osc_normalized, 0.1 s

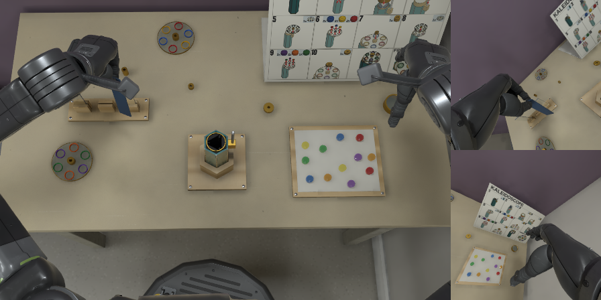R 530 -212 398, 0 0 -100, 100 0 0, 96, tips 15 -12 123, 21 106 124, 4 106 125, -13 107 122, -28 104 102. L 469 284 300, 1 0 -100, -100 -7 -1, 0, tips 15 -42 124, 18 -53 126, 6 -45 63, -10 -43 56, -22 -42 51. Base. Camera 139 -16 1091, 30 7 -95, 25 -97 1

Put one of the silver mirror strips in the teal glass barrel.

[0.000, 0.000, 0.000, 0.000, 0.000, 0.000, -1.00, 0.000, 0.000, 0.000, 0.000, 0.000, 0.000, 0.000, 0.000, 0.000, 0.000, 0.000, 0.000, 0.000, 0.000, 0.000, -0.019, -0.083, 0.033, 0.002, -0.002, -0.049, 1.00, 0.008, 0.004, -0.005, 0.000, 0.000, 0.000, 0.000, 0.000, 0.000, 0.000, 0.000, 0.000, 0.000, 0.000, 0.000, 0.000, 0.000, 0.000]
